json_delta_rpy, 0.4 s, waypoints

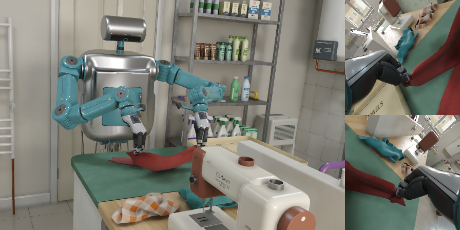R 574 -81 974, 1 0 -100, 100 10 1, 0, tips 15 39 125, 22 50 126, 6 49 125. L 549 210 973, 0 1 -100, -99 14 0, 0, tips 15 -37 125, 21 -49 125, 7 -49 125. Base. Camera 1821 -576 1417, -87 44 -21, 44 90 7

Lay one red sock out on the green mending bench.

{"right": {"position": {"x": -101.5, "y": -19.0, "z": 43.1}, "rotation": {"roll": 0.5, "pitch": -4.3, "yaw": -11.1}, "thumb": {"thumb_x": 3.8, "thumb_y": 35.0, "thumb_z": -17.6}, "index": {"index_x": -3.2, "index_y": -22.7, "index_z": -11.9}, "middle": {"middle_x": -0.6, "middle_y": -11.1, "middle_z": -6.5}}, "left": {"position": {"x": -20.7, "y": -25.1, "z": 44.6}, "rotation": {"roll": -0.8, "pitch": -4.9, "yaw": 0.0}, "thumb": {"thumb_x": 4.7, "thumb_y": -34.3, "thumb_z": -16.9}, "index": {"index_x": -2.7, "index_y": 21.8, "index_z": -11.1}, "middle": {"middle_x": -1.3, "middle_y": 9.8, "middle_z": -5.6}}, "base": {"forward": -0.1, "left": 0.1, "turn_left": 0.0}}
